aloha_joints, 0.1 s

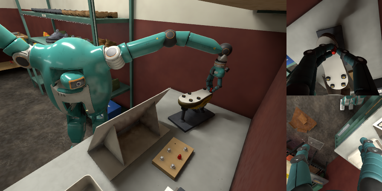R joints -5 147 35 84 -36 101 114, 365 -305 468, 0 0 -100, 0 100 0, 126, tips 0 -75 146, 12 74 147, -12 74 147. L joints 64 118 -106 44 -39 79 -55, 98 829 199, -1 0 -100, 97 25 -1, 6, tips 0 14 146, 12 -9 146, -12 -11 146. Torso joints 478. Base. Camera 849 334 600, -86 8 -51, 7 100 4
[1.117, 2.068, -1.857, 0.771, -0.675, 1.372, -0.953, 0.05, 0.000, 0.014, 0.146, 0.012, -0.009, 0.146, -0.012, -0.011, 0.146, -0.084, 2.563, 0.609, 1.460, -0.620, 1.765, 1.985, 1.00, 0.000, -0.075, 0.146, 0.012, 0.074, 0.147, -0.012, 0.074, 0.147, 0.478, 0.000, 0.000, 0.000]

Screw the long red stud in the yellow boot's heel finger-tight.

[1.131, 2.084, -1.857, 0.793, -0.690, 1.365, -1.390, 0.00, 0.000, 0.003, 0.140, 0.012, -0.002, 0.144, -0.012, -0.003, 0.143, -0.082, 2.561, 0.609, 1.461, -0.621, 1.765, 1.986, 1.00, 0.000, -0.075, 0.146, 0.012, 0.074, 0.147, -0.012, 0.074, 0.147, 0.478, 0.000, 0.000, 0.000]
